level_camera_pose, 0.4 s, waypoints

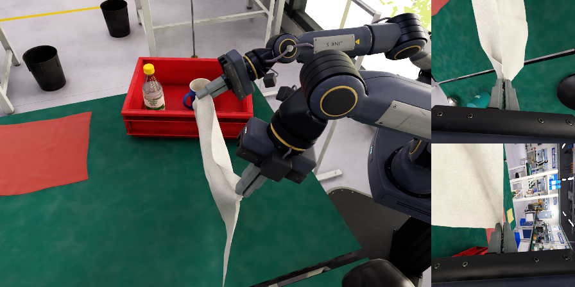R -27 505 604, -86 35 -38, -36 -93 -3, 2. L 53 455 307, -42 90 -9, 90 40 -18, 2. Camera 791, 1 75 67, 100 -1 0
R493626401414535462464407497002 L513614327458590491590540482002

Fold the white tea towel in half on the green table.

R490625401410529469472404493003 L511619326460591488592539491004
